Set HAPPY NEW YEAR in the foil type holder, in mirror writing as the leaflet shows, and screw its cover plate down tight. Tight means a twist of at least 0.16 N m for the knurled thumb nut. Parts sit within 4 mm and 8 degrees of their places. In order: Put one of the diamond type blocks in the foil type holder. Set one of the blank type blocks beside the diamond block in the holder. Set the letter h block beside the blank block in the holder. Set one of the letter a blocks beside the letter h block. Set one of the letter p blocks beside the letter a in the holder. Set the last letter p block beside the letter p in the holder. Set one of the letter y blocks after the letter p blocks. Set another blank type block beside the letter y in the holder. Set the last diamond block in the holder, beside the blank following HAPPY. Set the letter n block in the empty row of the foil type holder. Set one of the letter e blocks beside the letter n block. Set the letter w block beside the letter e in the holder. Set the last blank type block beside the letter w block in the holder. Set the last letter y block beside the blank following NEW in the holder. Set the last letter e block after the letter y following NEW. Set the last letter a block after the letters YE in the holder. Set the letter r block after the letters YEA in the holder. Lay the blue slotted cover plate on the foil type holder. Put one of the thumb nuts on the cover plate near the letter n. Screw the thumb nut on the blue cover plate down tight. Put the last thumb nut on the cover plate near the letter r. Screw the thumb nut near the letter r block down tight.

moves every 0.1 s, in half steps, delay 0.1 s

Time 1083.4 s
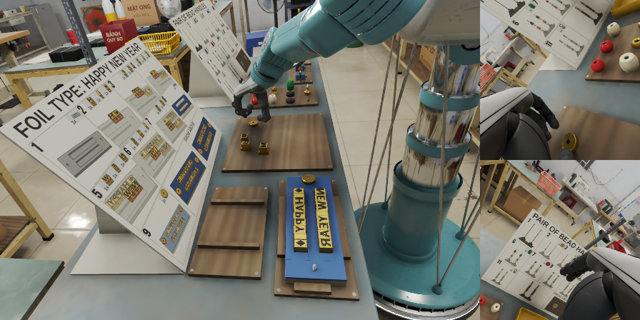C535 R521517487500600500407500537096t515488623i521606624m504606625e588517508 L499593426500600500581500441020t517477606i517429607m506457574e540515348

L500512500
L500510500e496498505
L501506498
hold
L501502498
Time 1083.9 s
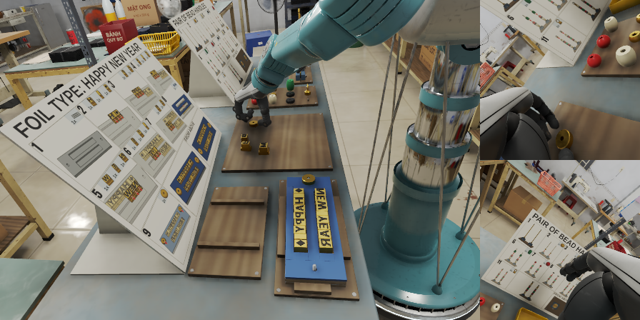C535 R521517487500600500407500537096t515488623i521606624m504606625e588517508 L499596426500600500581500441020t517478606i517429607m506457574e540516349

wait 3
L500502500
hold
L500502500
L500502500
L500504500
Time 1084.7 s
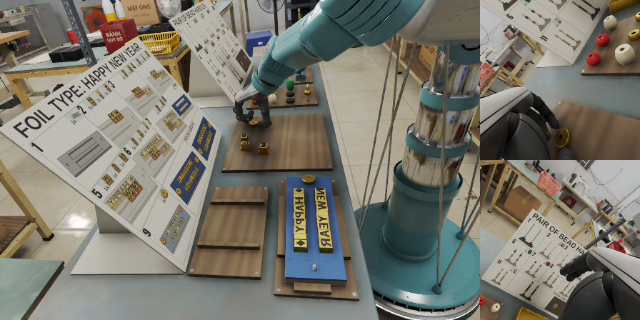C535 R521517487500600500407500537096t515488623i521606624m504606625e588517508 L499597425500600500581500441020t517478606i517429607m506457574e540516349

L498504499
L498504499
hold
hold
Lt500499500i500501500
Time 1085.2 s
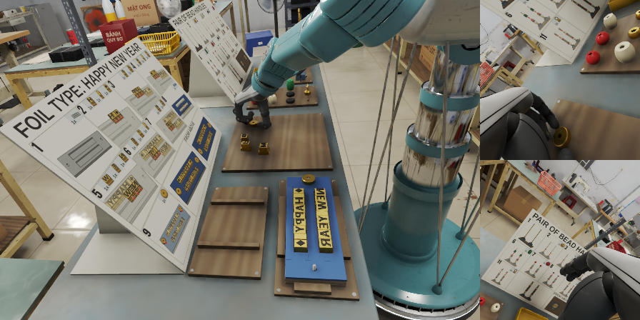C535 R521517487500600500407500537096t515488623i521606624m504606625e588517508 L499598425500600500581500441020t517477606i517429607m506457574e540516350

Lt501495500i501505500
hold
Li500505500
Lt500498500i500505500
hold
Li500500501
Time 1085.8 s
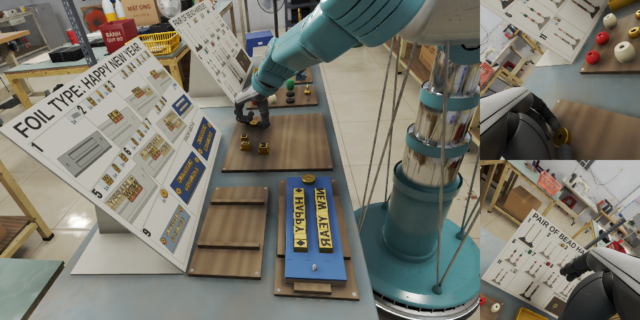C535 R521517487500600500407500537096t515488623i521606624m504606625e588517508 L499598425500600500581500441011t517472606i518436608m506457574e540516350

L500502500t500500499i500501499m500500499
Lt500498499i500503499m500500497
L500504500
Lt500497499i500504499m500500497
Lm500500497
Lm500500497
Lm500500497
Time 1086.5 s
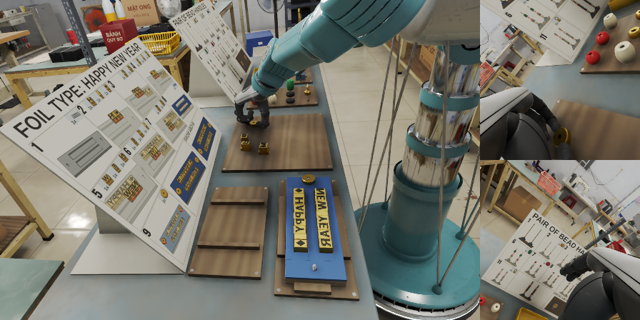C535 R521517487500600500407500537096t515488623i521606624m504606625e588517508 L499598425500600500581500441010t517471606i518437607m506457569e541516350

Lm500500497
hold
L500502500m500499498
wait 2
L500500500
hold
L500498500
L500496500
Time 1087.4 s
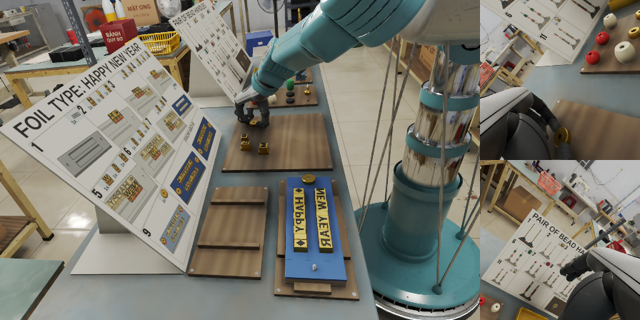C535 R521517487500600500407500537096t515488623i521606624m504606625e588517508 L499598425500600500581500441010t518471606i518437608m506456565e540516350

L500494500
L500494500
L502492501
L502490501
L500490500
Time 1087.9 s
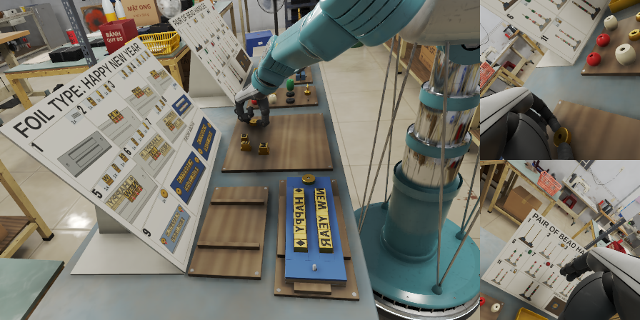C535 R521517487500600500407500537096t515488623i521606624m504606625e588517508 L499596425500600500581500441010t518471606i518437608m506456565e540516349

L498490499
L498490499
L501490498
L503490500
L503490500
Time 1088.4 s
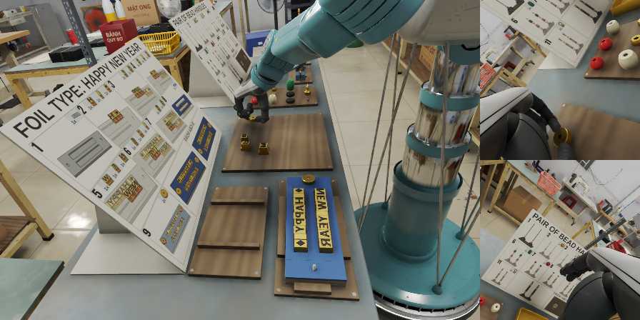C535 R521517487500600500407500537096t515488623i521606624m504606625e588517508 L499594425500600500581500441010t518471606i518437608m506456565e540515348

L502492494
L502494487
L504496481
L504498478
L502500477
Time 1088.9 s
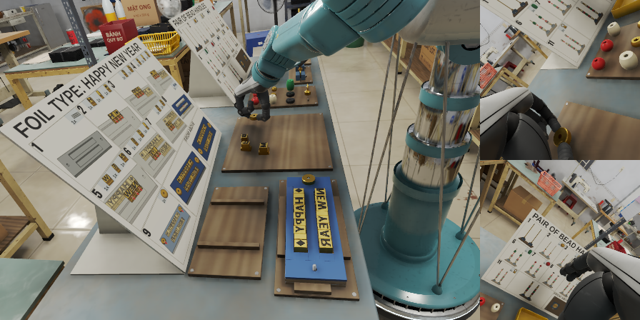C535 R521517487500600500407500537096t515488623i521606624m504606625e588517508 L500592423500600500581500441010t518471606i518437608m506456565e540514345

L502500477
L502500477
L504502478
L504502475
L504502475
